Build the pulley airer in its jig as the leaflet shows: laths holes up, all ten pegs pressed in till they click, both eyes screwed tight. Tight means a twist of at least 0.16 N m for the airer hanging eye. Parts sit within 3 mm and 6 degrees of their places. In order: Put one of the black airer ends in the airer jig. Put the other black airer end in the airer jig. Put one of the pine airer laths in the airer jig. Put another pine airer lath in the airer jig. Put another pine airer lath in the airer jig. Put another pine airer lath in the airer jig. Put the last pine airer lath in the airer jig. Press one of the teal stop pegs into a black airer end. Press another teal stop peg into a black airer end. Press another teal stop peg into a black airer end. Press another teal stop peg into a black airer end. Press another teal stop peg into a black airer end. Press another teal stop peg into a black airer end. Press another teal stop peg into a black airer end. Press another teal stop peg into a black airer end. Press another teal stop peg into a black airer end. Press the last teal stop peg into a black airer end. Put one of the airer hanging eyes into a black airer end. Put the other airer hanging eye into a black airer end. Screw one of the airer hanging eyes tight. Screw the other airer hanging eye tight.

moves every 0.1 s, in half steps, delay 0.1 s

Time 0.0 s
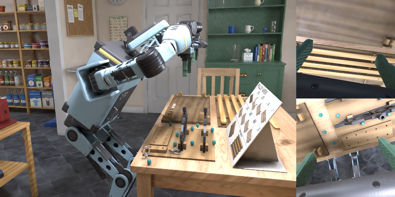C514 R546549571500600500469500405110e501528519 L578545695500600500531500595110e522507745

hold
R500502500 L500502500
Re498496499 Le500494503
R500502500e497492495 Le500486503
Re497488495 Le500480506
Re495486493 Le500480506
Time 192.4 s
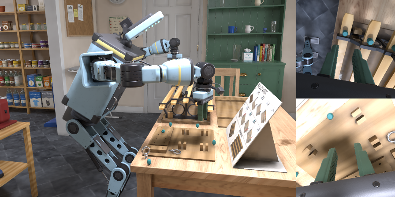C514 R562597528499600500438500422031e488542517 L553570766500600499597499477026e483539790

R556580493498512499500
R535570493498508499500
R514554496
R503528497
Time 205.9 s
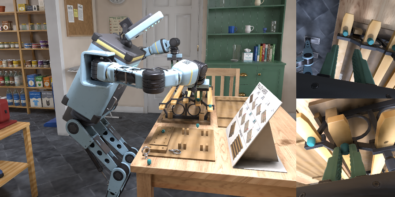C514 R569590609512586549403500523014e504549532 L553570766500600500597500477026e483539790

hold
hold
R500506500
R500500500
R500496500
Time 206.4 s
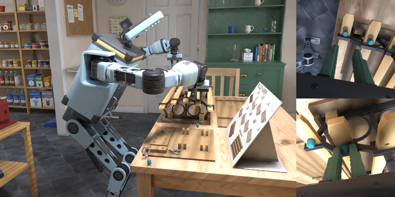C514 R569591609512586549403500523014e504550532 L553570766500600500597500477026e483539790

R500492500e500486497
Re500486497
hold
hold
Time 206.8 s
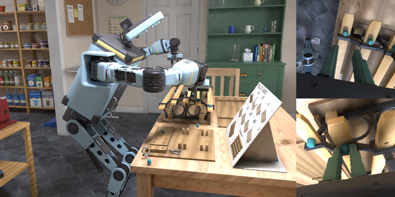C514 R569590609511587549403500523014e504548532 L553570766500600500597500477026e484540790

hold
R500498500
R500500500
hold
R500502503
R500504503
R500506503500500500514
R500502500500500500511
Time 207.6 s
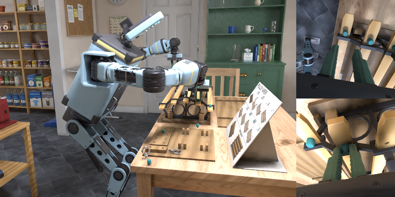C514 R569591610512587549403500523015e504548532 L553570766500600500597500477026e484540790

R498496499500500500516
R498480493
R495468488
R483468477497500500500
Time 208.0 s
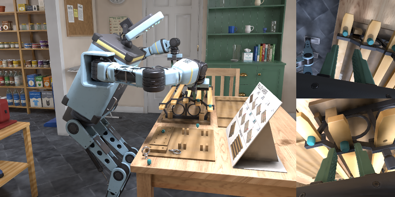C514 R568587608512587549403500523031e504547531 L553570766500600500597500477026e484540790

R468476467493500502500
R447494454489502504500
R429510441483504504500
R420520434478504504500
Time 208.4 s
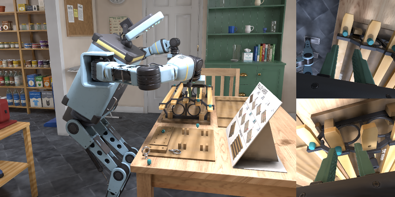C514 R557585598511591541403501525031e496544523 L553570766500600499597500477026e483540790

R418522432475506507500
R418522432474506509500
R417522434471506509500
R419528435472506511500e453488472
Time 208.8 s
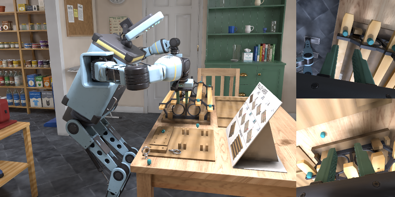C514 R539590584508597522404501529031e484542514 L553570766500600499597500477026e483540790

R419532435474506509500e450492472 Le503502500
R423542439477504509500e450502472
R429554444479504509500
R444564454485504505500
